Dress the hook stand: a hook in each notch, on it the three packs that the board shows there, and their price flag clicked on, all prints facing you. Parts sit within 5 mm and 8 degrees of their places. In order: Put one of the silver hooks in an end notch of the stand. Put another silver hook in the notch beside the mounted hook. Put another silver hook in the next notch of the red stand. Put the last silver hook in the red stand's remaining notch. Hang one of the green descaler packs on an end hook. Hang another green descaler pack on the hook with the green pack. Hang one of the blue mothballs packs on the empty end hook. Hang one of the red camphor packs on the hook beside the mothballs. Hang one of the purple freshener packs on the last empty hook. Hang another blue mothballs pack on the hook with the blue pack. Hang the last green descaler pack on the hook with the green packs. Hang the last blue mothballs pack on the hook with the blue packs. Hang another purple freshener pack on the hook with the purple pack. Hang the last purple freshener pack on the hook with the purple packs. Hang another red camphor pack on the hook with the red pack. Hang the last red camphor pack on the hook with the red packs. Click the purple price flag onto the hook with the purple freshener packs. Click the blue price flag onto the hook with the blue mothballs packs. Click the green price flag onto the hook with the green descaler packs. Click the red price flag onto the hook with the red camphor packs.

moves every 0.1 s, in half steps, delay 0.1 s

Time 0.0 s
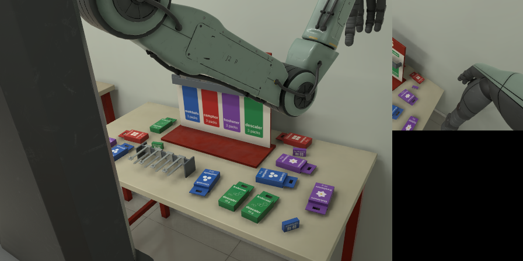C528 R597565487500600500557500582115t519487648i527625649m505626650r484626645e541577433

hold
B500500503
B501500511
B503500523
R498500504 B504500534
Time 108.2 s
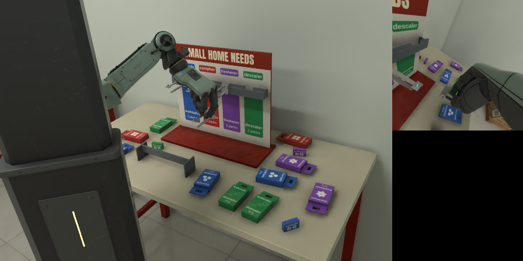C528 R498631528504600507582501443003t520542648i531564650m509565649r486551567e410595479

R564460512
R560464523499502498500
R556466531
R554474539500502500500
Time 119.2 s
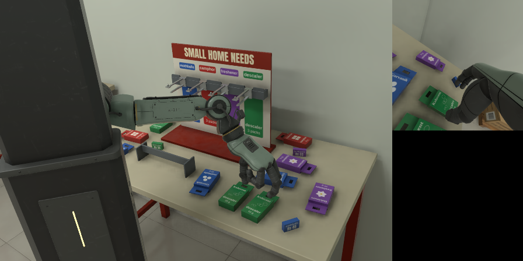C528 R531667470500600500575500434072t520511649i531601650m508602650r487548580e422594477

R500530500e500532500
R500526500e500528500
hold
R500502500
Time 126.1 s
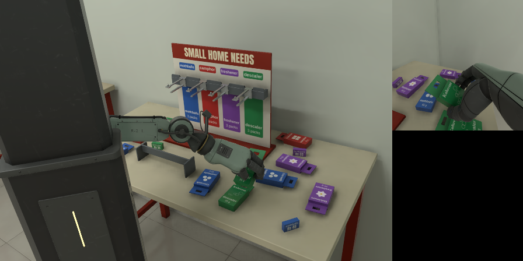C528 R526665490541582539579490439052t519518649i530589650m509590649r487551568e394600474

R486488535526498481500
R485488536526496481500
R488486537524496482500t502517498r500501500
R488488537525498484500
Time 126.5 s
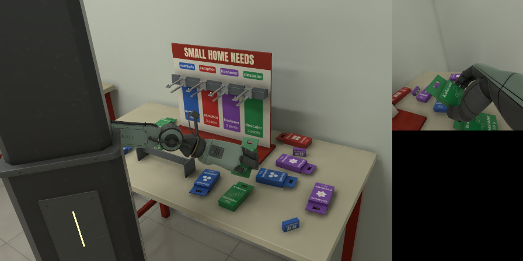C528 R523662497550569552579490439052t519518649i530589650m509590649r487551568e390599474

R489488538527496482500
R487490540527496482500
R486490538526496485500
R487490540526496485500
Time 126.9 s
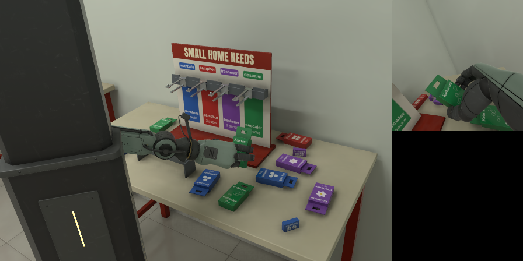C528 R521658506557550566579491439052t520518649i530589650m509590649r487552568e388599473

R488488541526496485500
R490488543526494485500
R491488544528494487500
R491490544528494487500
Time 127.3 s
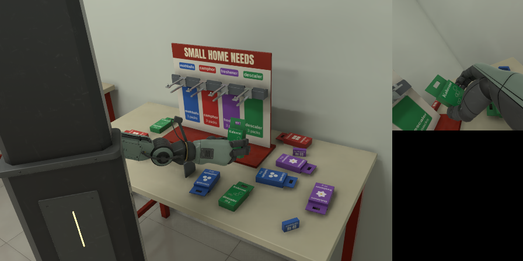C528 R519655515559529575580494440052t520518649i530589650m509590649r487552568e389599471

R491490544525494486500
R491488544526494488500
R497488550524494489500
R503494550518496491500
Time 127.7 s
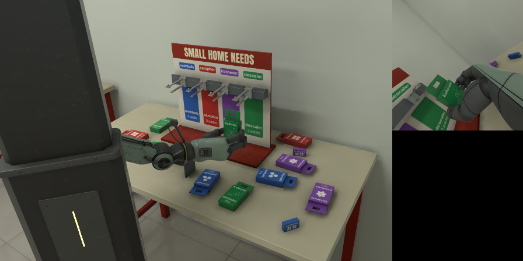C528 R517651525558507581582498442052t520518649i530589650m509590649r487552568e395600471

R512498543511498494500
R518500531
R512500516500498500500
hold
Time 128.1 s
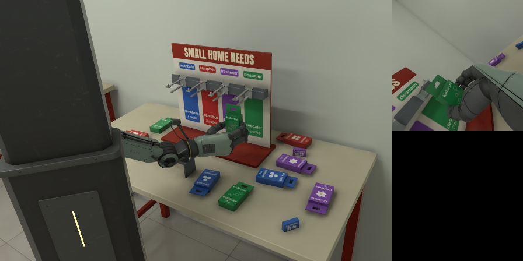C528 R520650534557499582582499443052t520518649i530589650m509590649r487552568e403601474

hold
hold
hold
hold
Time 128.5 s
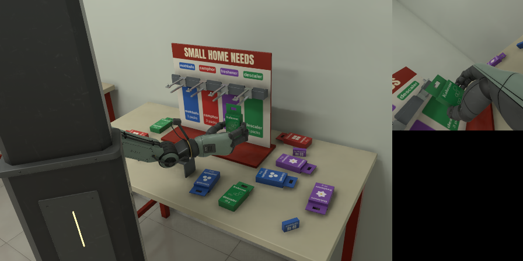C528 R520650534557500583582499443052t520518649i530589650m509590649r487552568e404601474

hold
R500500500
hold
Rt503517498m499492499
R502498503
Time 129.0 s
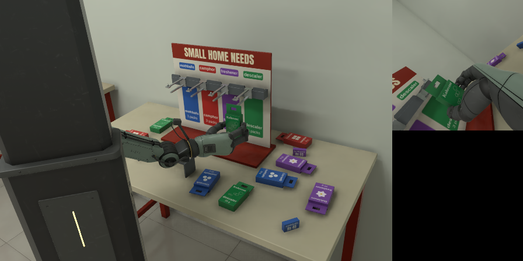C528 R520651534556500583583499444052t520518649i530589650m509590649r487552568e404601474

R504498509
R506498511
R504498509
R504496509
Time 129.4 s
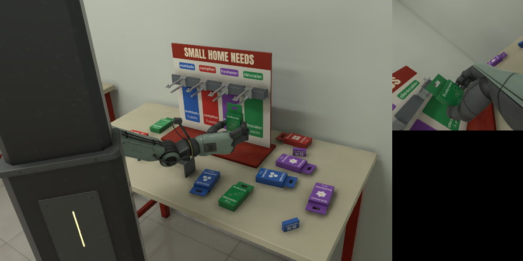C528 R521650535557500583582499443052t521518649i530589650m508589650r487552568e405601475

R506496511501498502500
R507498510
R506500508500500500500t500517498m500493498
R504500509
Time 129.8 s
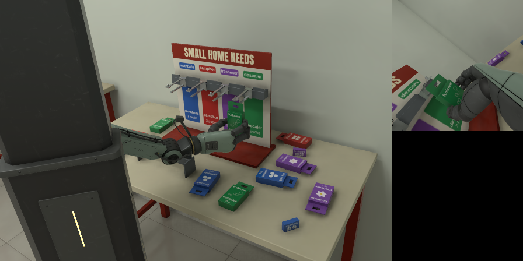C528 R522650537556500583583500444052t521518649i530589650m508589650r487552568e406601475

R504500509
R506500508
R507500510
R506498511
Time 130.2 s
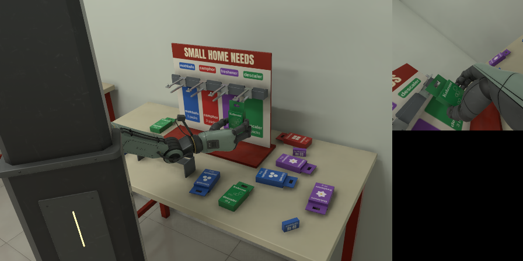C528 R523650539556500583583500444052t520518649i530589650m508589650r487552568e408601476

R506498511
R504500509
R504500509
R506498508
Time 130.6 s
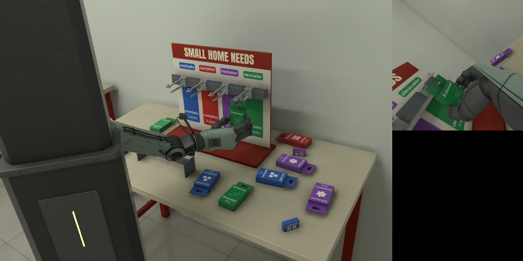C528 R525650542556500583583500444052t520518649i530589650m508589650r487552568e410601478

R507498510
R507500510
R507500510
R507500510
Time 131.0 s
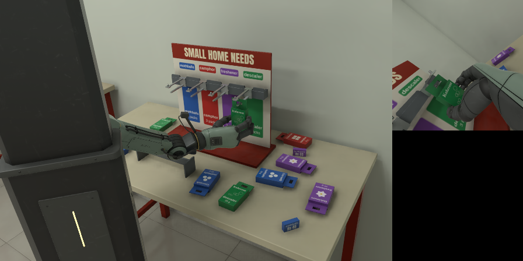C528 R526650544556500583583500444052t520518649i530589650m508589650r487552568e412601479

R507500510
R507500510
R507500510
R507500510
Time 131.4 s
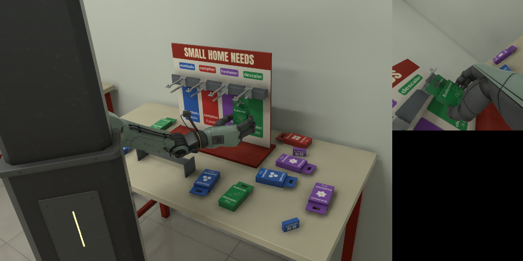C528 R528650546556500583583500444052t520518649i530589650m508589650r487552568e414600480

R507500510
R507500510
R509500508
R508500507
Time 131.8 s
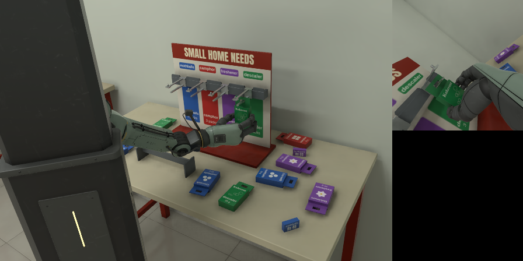C528 R529650548556500583583500444052t520518649i530589650m508589650r487552568e417600482

R506500508
R506498508
R507498510
R507500510
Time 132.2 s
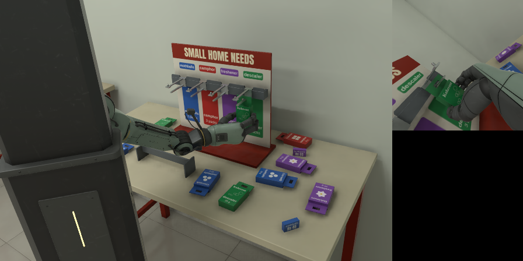C528 R531650550556500583583500444052t520518649i530589650m508589650r487552568e419600484

R506500508
R506500508
R504500509
R504500509
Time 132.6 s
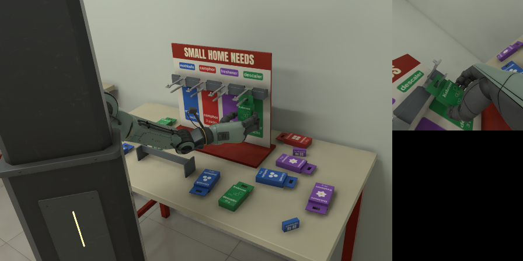C528 R533650552556500583583500444052t520518649i530589650m508589650r487552568e421599485

R506500508
R507500510
R504500509
R504500509
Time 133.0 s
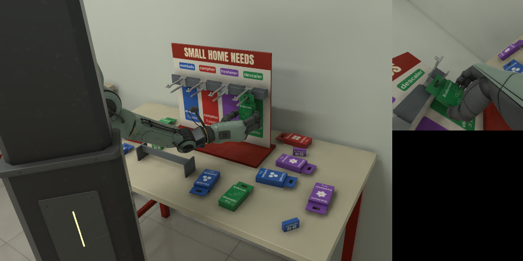C528 R534650554556500583583500444052t520518649i530589650m508589650r487552568e423599487

R504500505
R501502502
R499504498
hold
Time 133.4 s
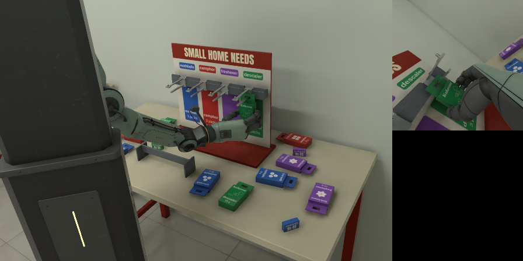C528 R535650555556500583583500444052t520518649i530589650m508589650r487552568e425598488

hold
Rt500517498i500492499
hold
hold
hold
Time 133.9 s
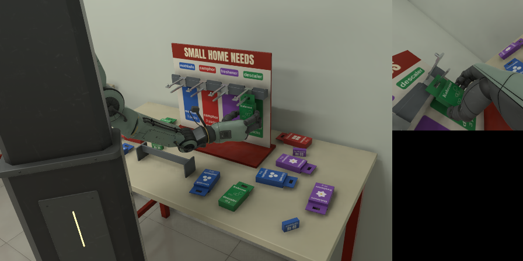C528 R535651555556500583583500444052t519518649i531589650m508589650r487552568e425598488

hold
Rt501514498i500493499m500493498
Rt500506499i500497499m500497499
Rt500499500i500501500m499500500
Rm500501500
R500500500i500501500m500501500
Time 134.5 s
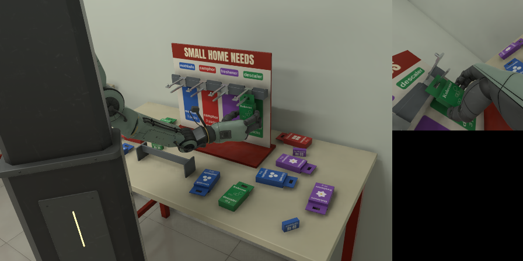C528 R535651555556500583583500444054t519516649i531590650m508590650r487552568e425598488

Rt501500500i500501500m500501500
Rt500498500i500503500m500502500
Rt500495500i500507500m500507500r500499502
Rt500493500i500509500m500509500r500498506
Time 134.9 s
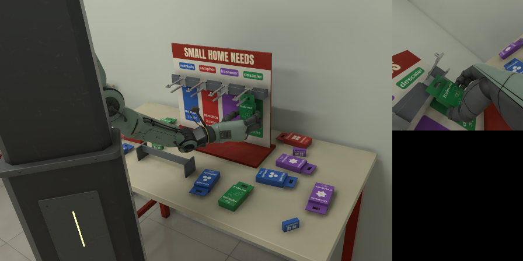C528 R535651555556500583583500444058t519515649i531592650m508592650r487552568e425598488

Rt501496500r500497508
Rt501500500r500498508
Rr500499505
Rr500500503
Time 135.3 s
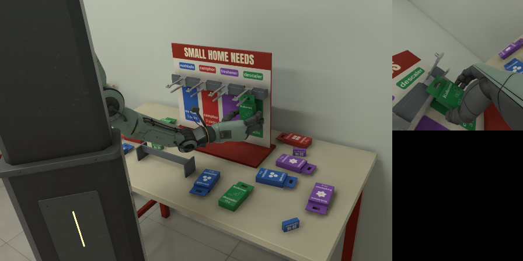C528 R535651555556500583583500444071t519510649i531600650m508601650r487548576e425598488

Rt500501500
Rr500500501
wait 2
R492500489
R484498475
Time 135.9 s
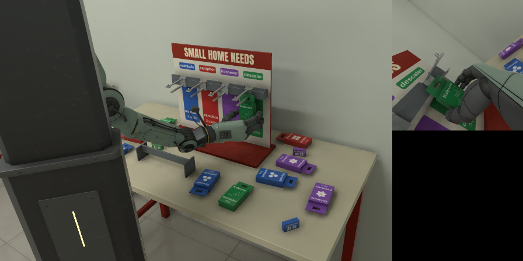C528 R534651554556500583583500444070t520511649i531601650m508601650r487548579e424599487

R474496462
R466494455
R463498450
R466500451
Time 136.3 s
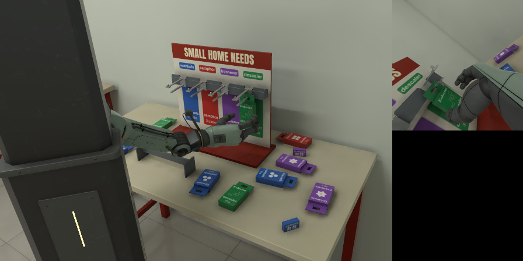C528 R527650545556500583583500444070t520511649i531601650m508601650r487548579e413601480

R466502451
R467502452
R473502460
R481500472
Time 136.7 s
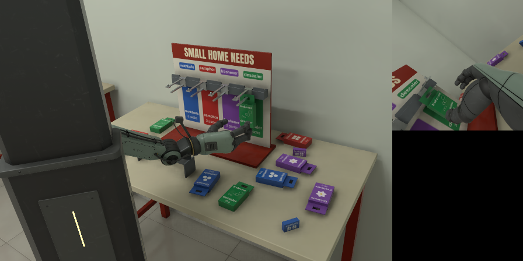C528 R521651535556500583583500444070t520511649i531601650m508601650r487548579e405601475

R491500484
hold
R501500502
hold
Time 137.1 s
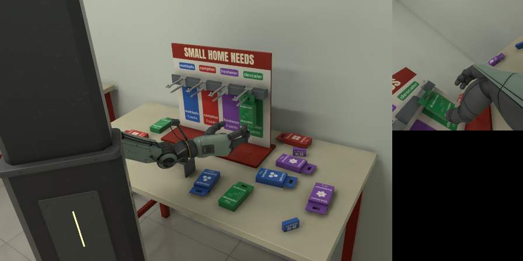C528 R519651533556500583583500444070t520511649i531601650m508601650r487548579e402601473

R500500500
hold
hold
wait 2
R500500493494500502500t500499500i500501500m500501500
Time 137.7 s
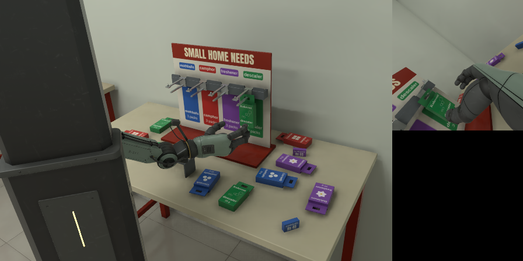C528 R519651533556500583583500444070t520511649i531601650m508601650r487548579e402601473

R498502484488500507500
R496506475481500512500
R497508470477500512500
R498506467474502512500
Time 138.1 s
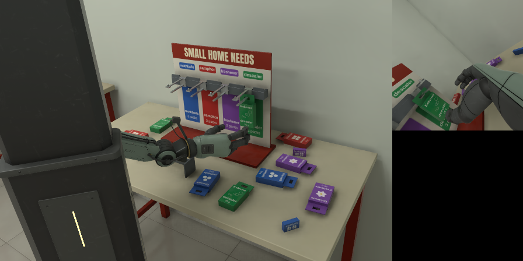C528 R518652529555512582583499444072t520511649i531601650m508601650r487548579e398600472

R496508465474502515500
R496510465474502515500
R498510467475502514500
R498508474480500510500
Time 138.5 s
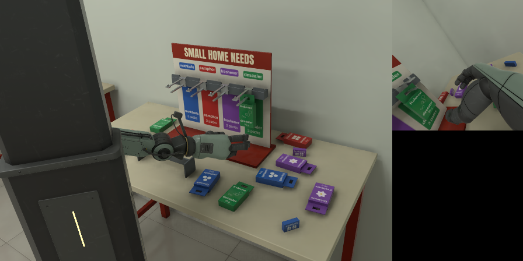C528 R518655521554535577583497444072t520511649i531601650m508602650r487548579e390599470

R500506483488500507500
R500504487494500505500
R498504491494500505500
R497502492491500504500
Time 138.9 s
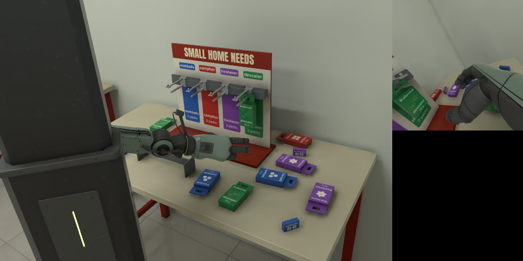C528 R517657517551544574583496444072t520511649i531601650m508602650r487548579e387599470

R499502488491500504500
R501504482488502507500
R502506476480504510500
R501508474475502514500
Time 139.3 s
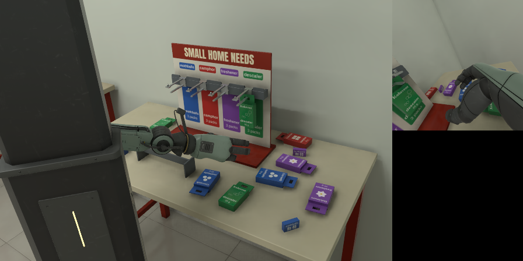C528 R517658514549553569583496445072t520511649i531601650m508602650r487548579e386599470

R500508470472502516500
R499508468473502518500
R498508471473502518500
R498508471475502516500
